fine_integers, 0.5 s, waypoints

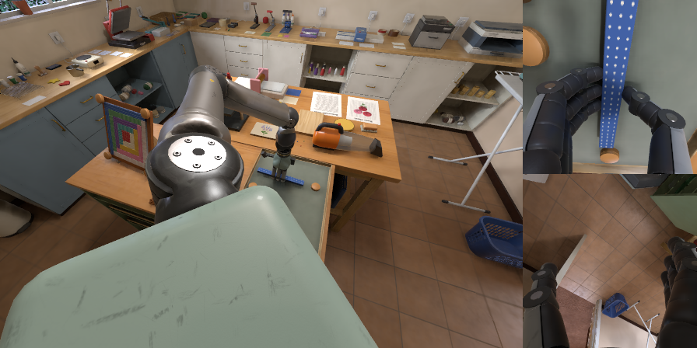R 391 -357 442, 0 0 -100, 0 100 0, 126, tips 0 -75 145, 23 74 147, 0 74 147, -23 74 147. L 403 508 32, -2 -2 -100, 74 67 -3, 22, tips 0 23 146, 23 -16 147, 0 -17 147, -23 -17 147. Base. Head 64 52. Camera 86 68 727, 27 55 -79, 90 -44 0
39077,-35717,44234,-1,-31389,-5,12610,0,-7530,14509,2303,7364,14674,0,7364,14674,-2303,7364,14674,40271,50810,3243,-12708,-28591,482,2221,0,2315,14554,2303,-1632,14713,0,-1676,14694,-2303,-1655,14683,0,0,0,11132,9060

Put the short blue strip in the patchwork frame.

39010,-35767,44258,-2,-31406,-13,12610,0,-7528,14510,2303,7360,14675,0,7360,14675,-2303,7360,14675,40382,50649,6637,-12708,-28588,510,640,0,1103,14166,2303,-1022,14542,0,-1236,14520,-2303,-1043,14512,-7,14,0,11116,9065
